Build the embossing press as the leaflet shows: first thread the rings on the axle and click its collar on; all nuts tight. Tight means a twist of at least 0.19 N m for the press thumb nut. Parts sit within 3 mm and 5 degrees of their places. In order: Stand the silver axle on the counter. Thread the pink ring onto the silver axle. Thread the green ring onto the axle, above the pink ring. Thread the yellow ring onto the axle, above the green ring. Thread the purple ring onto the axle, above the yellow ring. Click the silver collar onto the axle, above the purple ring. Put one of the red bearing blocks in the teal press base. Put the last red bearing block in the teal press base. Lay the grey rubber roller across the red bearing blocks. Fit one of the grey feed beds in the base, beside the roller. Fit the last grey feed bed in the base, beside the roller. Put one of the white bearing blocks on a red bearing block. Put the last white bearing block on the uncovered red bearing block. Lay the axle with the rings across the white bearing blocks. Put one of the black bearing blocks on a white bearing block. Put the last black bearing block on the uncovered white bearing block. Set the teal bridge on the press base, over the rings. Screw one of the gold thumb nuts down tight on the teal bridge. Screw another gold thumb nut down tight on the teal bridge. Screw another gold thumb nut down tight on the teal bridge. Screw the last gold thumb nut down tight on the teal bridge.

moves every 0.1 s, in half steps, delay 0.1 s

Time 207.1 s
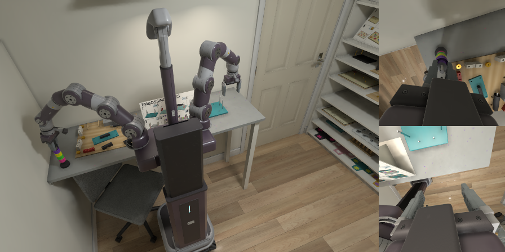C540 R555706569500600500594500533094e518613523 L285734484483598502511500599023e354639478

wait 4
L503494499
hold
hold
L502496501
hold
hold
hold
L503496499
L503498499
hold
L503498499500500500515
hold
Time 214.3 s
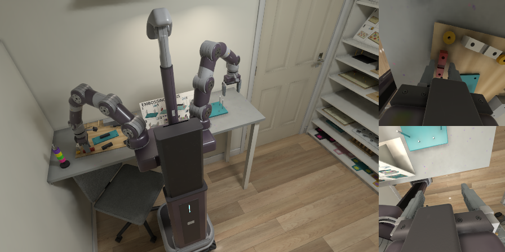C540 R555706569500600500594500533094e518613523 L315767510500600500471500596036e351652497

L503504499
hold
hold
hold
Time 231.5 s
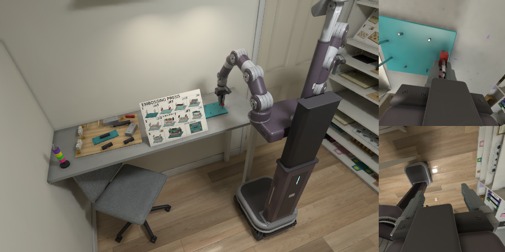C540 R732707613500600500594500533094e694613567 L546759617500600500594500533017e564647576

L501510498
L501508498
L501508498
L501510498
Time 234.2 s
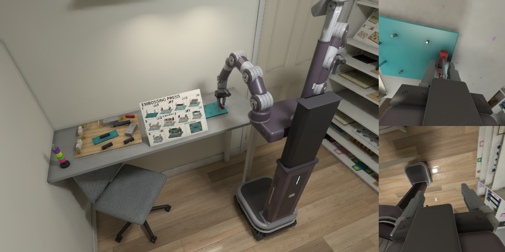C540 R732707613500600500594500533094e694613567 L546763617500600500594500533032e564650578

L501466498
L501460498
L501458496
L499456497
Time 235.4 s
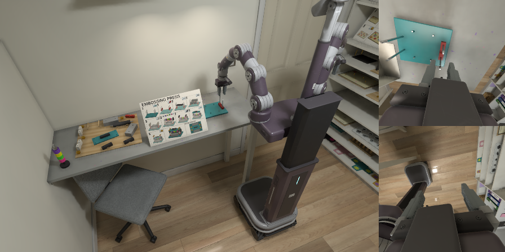C540 R732707612500600500594500533094e694613567 L546739617500600500594500533032e567636569

hold
L501498498
R499494496 L501492496
R499480496e500482500 L499480496e500482500
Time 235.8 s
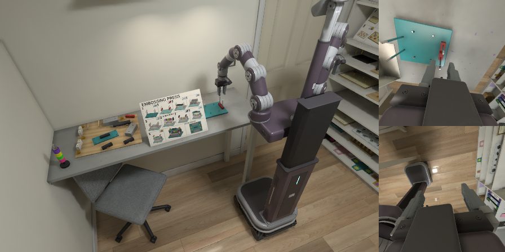C540 R732706613500600500594500533094e694613567 L546738617500600500594500533032e568636569

R501464498e501464503 L499466497e497466501
R501454498e500456500 L499454497e500456500
R499452497e499458497 L501452498e501456498
R499454497e498458499 L501454498e501458498
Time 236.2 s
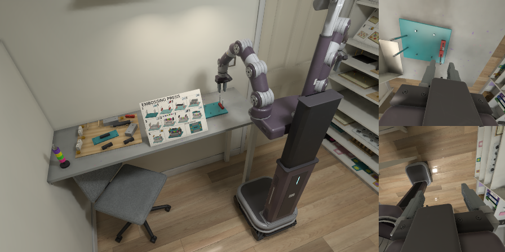C540 R732697613500600500594500533094e694605566 L546729617500600500594500533032e568627569

R499466497e503462503 L499466497e497464503
Re503478503 L499484497
R499496497
hold
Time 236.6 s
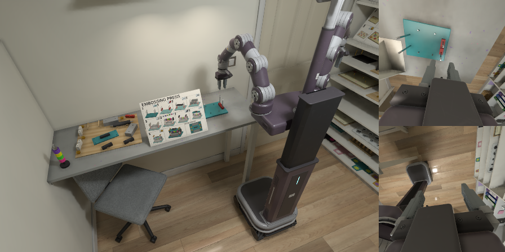C540 R732693613500600500594500533094e694600567 L546725617500600500594500533032e567623569

hold
hold
L497496476
L495494456
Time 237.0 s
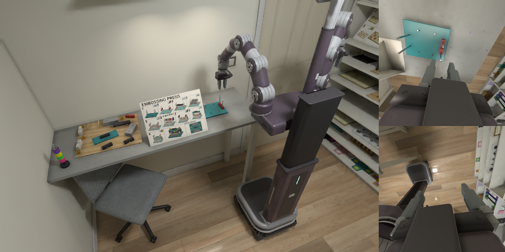C540 R732693613500600500594500533094e694600567 L546725615500600500594500533032e567622568

L493492437
L492492422501500498504
L492490415
L492490415
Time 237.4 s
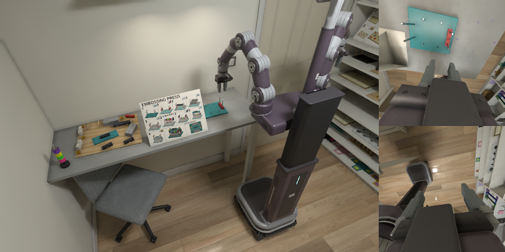C540 R732693612500600500594500533094e694600567 L544724600501600501594499533036e567615558

R501498498 L492490415
L492490415
L492488415
L492490415
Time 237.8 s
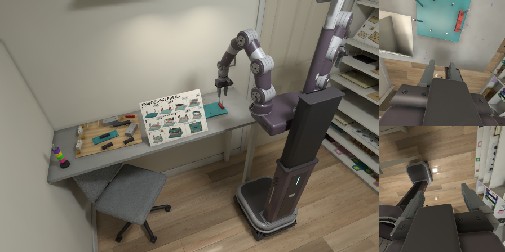C540 R732693613500600500594500533094e694600567 L543722582501600501594499533036e568609547

L492490415497500501503
L491490417
L492490415498498499497
L492490420
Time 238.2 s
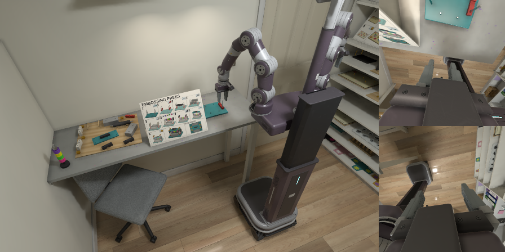C540 R732693612500600500594500533094e694600567 L541720564501600501594499533036e570605536

L494492439
L496496461
L498498480
hold
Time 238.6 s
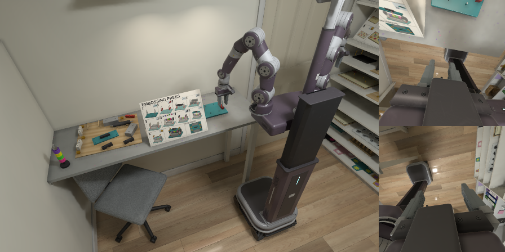C540 R732693612500600500594500533094e694600567 L540719554501600501594499533036e571604531

hold
hold
hold
B500503500
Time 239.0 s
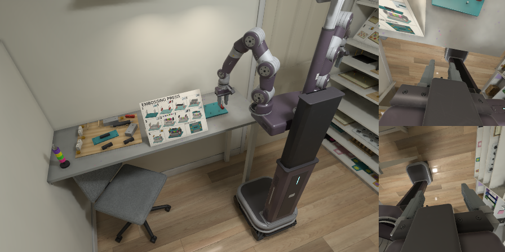C540 R732693612500600500594500533094e694600567 L540719555501600500594499534036e571604531

B501509500
B502515500
B502521500
B502527500
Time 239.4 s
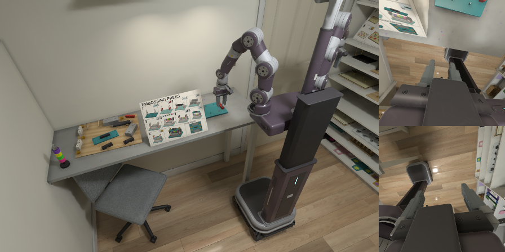C540 R726693611500600500594500533094e688600565 L535718553500600500594500534036e565604530

B503533500
B504539500
B505544500
B505549500
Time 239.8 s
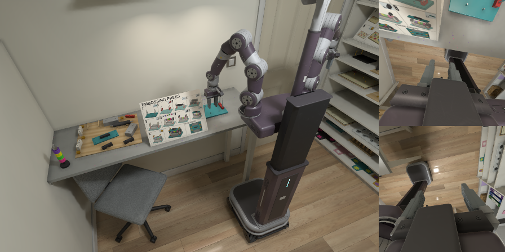C540 R710693607500600500594500533094e672600561 L518718549500600500594500534036e549604526

B505553500
B505557500
B506561501
B506564501
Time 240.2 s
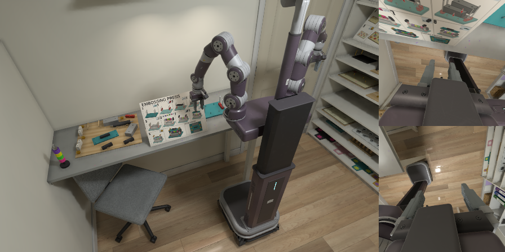C540 R685693601500600500594500533094e647600555 L494718543500600500594499534036e525604520

B507566500
B507569500
B507571500
B507572500
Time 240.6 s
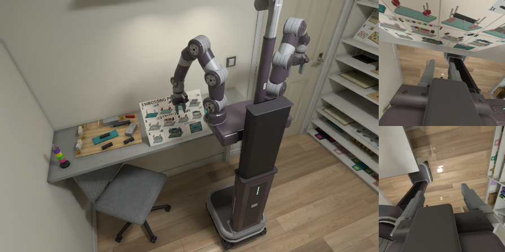C540 R656693594500600500594500533094e618600548 L464719536500600500594499534036e495604512

B507572500
B507572501
B507571501
B507570500
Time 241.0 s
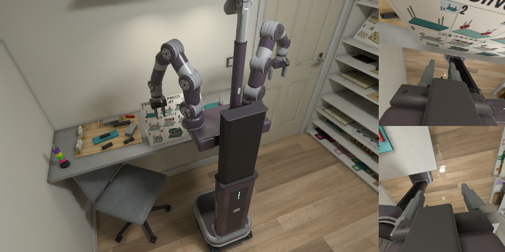C540 R624693586500600500594500534094e587600541 L433719528501600500594499534036e464604505

B507568500
B506565500
B506563500
B506560500
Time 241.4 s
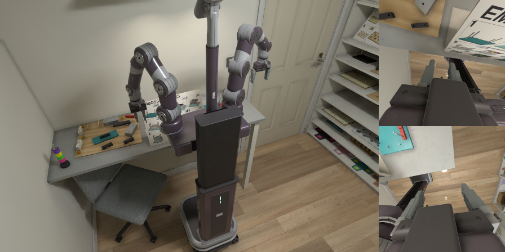C540 R595693579500600500594500534094e558600534 L404719521501600500594499534036e436604498

B506557500
B505552500
B504547500
B504543500
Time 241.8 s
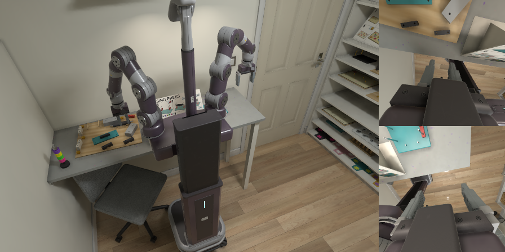C540 R572693573500600500594500533094e535600528 L381719515501600500594499534036e413604492

B504537501
B503532501
B502526500
B502520500
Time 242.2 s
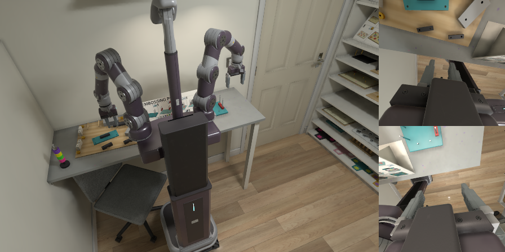C540 R558693570500600500594500534094e521600524 L367719511501600501594499534036e399604488

B502514500
B501508500
hold
hold
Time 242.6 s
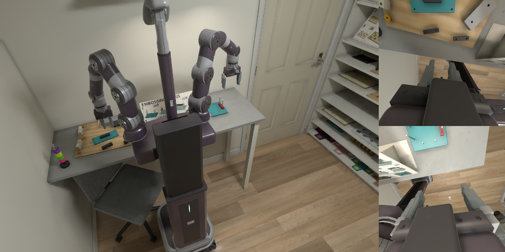C540 R554693569500600500594500534094e517600523 L363719510501600500594499534036e395604487

hold
hold
hold
hold
